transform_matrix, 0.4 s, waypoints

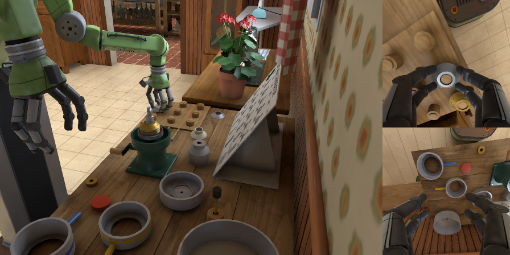R 475 -267 272, 18 1 -98, -6 100 0, 72, tips 18 -44 147, 18 44 147, -18 44 147, -18 -44 147. L 305 386 23, 0 0 -100, -93 36 0, 35, tips 19 25 145, 18 -26 145, -18 -25 146, -18 26 146. Base. Camera 924 -623 574, -37 79 -48, 90 43 1
right matrix: -0.982 -0.063 0.176 0.475 -0.062 0.998 0.013 -0.267 -0.176 0.001 -0.984 0.272; gripper: 0.072; thumb: 0.018 -0.044 0.147; index: 0.018 0.044 0.147; middle: -0.018 0.044 0.147; ring: -0.018 -0.044 0.147
left matrix: -0.364 -0.931 0.001 0.305 -0.931 0.364 0.002 0.386 -0.002 -0.001 -1.000 0.023; gripper: 0.035; thumb: 0.019 0.025 0.145; index: 0.018 -0.026 0.145; middle: -0.018 -0.025 0.146; ring: -0.018 0.026 0.146
base: 0.000 0.000 0.000

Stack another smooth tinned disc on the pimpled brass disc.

right matrix: -0.982 -0.063 0.176 0.476 -0.062 0.998 0.011 -0.267 -0.176 0.000 -0.984 0.272
left matrix: -0.364 -0.931 0.000 0.307 -0.931 0.364 0.000 0.383 0.000 0.000 -1.000 0.046; gripper: 0.018; thumb: 0.019 0.019 0.145; index: 0.018 -0.017 0.144; middle: -0.018 -0.017 0.144; ring: -0.018 0.018 0.144
